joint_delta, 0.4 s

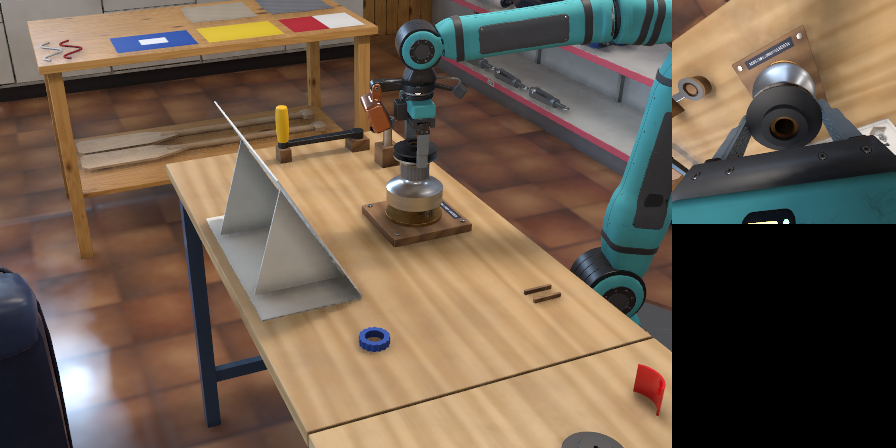R joints 5 -15 111 0 83 -6, 505 -40 983, 0 0 -100, -1 100 0, 88. Camera 884 1492 1648, -12 -88 -47, -99 15 -2

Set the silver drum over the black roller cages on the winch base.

R500501523500475500490
